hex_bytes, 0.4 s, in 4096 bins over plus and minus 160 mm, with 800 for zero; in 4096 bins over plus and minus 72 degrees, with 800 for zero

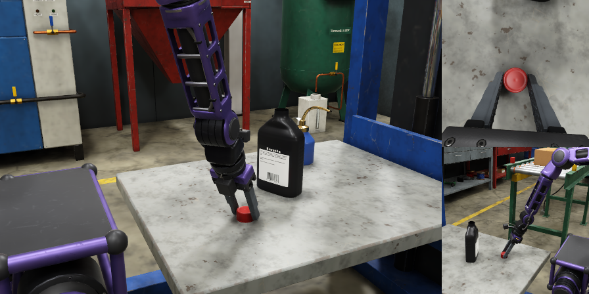R 49 414 824, 24 89 39, 85 0 -53, 38. Camera 432, 0 31 95, 100 1 0

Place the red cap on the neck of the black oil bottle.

9DB80554E82C8047A7FCE
